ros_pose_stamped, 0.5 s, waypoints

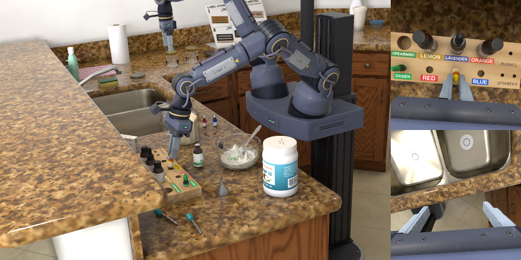R 357 -549 239, 0 0 -100, -17 -99 0, 110. L 672 266 78, 26 -1 -97, -2 -100 0, 12. Base. Camera 1157 1656 732, -35 -86 -37, -91 40 -7
right_pose: {position: {x: 0.3571, y: -0.5494, z: 0.2394}, orientation: {x: 0.996, y: -0.085, z: -0.002, w: 0.002}}
right_gripper: {position: 0.1100}
left_pose: {position: {x: 0.6717, y: 0.2661, z: 0.0785}, orientation: {x: 0.991, y: -0.010, z: 0.131, w: 0.002}}
left_gripper: {position: 0.0119}
base: {forward: 0.0000, left: 0.0000, turn_left: 0.000}

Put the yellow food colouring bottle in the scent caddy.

right_pose: {position: {x: 0.3570, y: -0.5493, z: 0.2394}, orientation: {x: 0.996, y: -0.085, z: -0.002, w: 0.002}}
left_pose: {position: {x: 0.6684, y: 0.2660, z: 0.0711}, orientation: {x: 0.991, y: -0.010, z: 0.131, w: 0.002}}
left_gripper: {position: 0.0000}
base: {forward: 0.0000, left: 0.0002, turn_left: 0.000}
